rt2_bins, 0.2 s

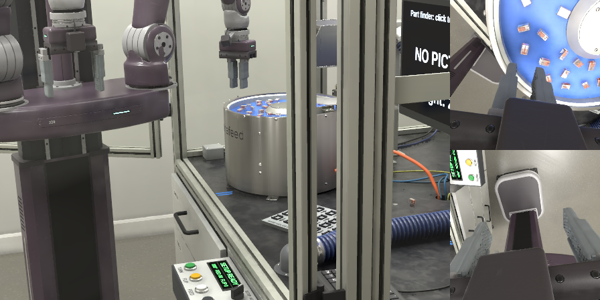R 335 -92 403, 0 0 -100, 0 -100 0, 94. L -33 495 287, 1 -1 -100, 87 49 1, 22. Base. Camera 1789 -535 673, -85 46 -27, 48 88 -4

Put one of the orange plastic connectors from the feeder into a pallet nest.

0 128 128 128 128 128 128 0 124 131 117 128 129 130 195 128 128 128
